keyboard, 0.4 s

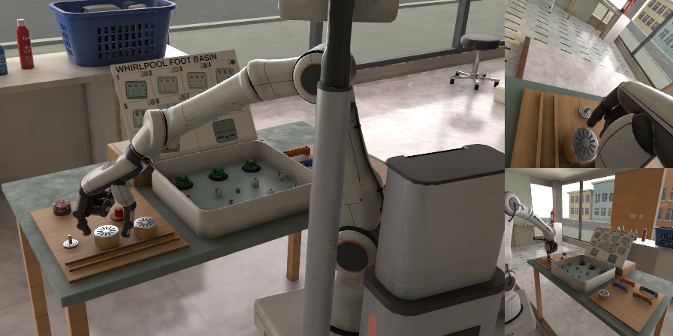R -339 716 1190, -4 100 0, -100 -4 0, 45, tips 22 21 177, 22 112 178, 9 62 105, -14 57 94, -30 55 85. Base. Camera 754, 1 42 91, 100 -2 0

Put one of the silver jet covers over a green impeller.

> f2 x16 thumb 0 10 0 index 0 -9 0
